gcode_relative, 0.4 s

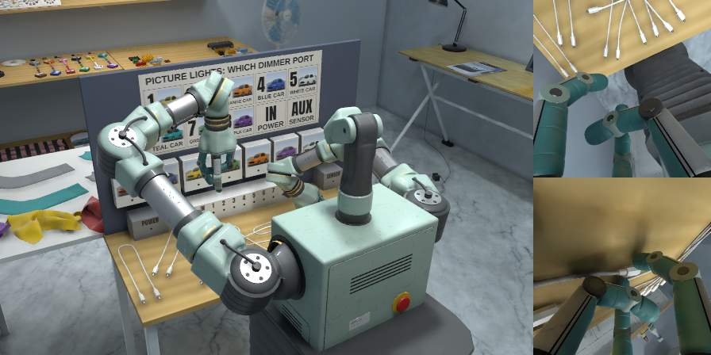R 529 -334 7, -19 -64 -74, -22 -71 67, 31, tips 0 28 102, 19 11 147, -18 11 147. L 445 79 287, 0 0 -100, 0 -100 0, 38, tips 0 -28 102, 23 -13 147, -23 -13 146. Base. Camera -626 583 924, 76 -45 -47, -51 -86 0

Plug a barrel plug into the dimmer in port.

T1 G91 G1 X0.0 Y0.0 Z0.0 A0.0 B0.0 C0.0 S18.1
T1 M100 (index) -8.0 -5.0 0.5
T1 M100 (middle) 9.5 -5.6 0.6
